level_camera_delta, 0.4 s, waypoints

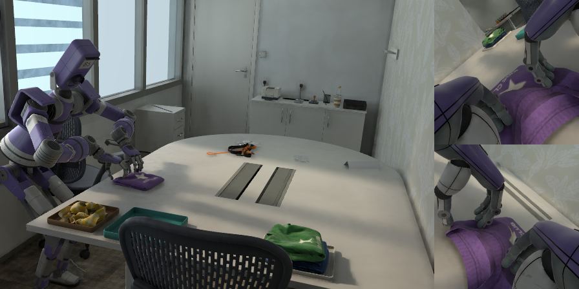R -457 744 2080, 22 98 2, 97 -22 11, 46, tips 15 16 125, 21 78 125, 4 77 125, -12 78 121. L -400 744 2182, 18 97 -16, -70 24 67, 39, tips 15 -20 124, 21 -74 125, 4 -73 125, -13 -74 122. Base. Camera 782, 1 26 97, 100 -6 0

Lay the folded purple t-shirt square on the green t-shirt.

R499521499500500500499t500500500i500500500m500500500r500500500 L500521501500500500499t500499500m500500500r500500500 B500500500
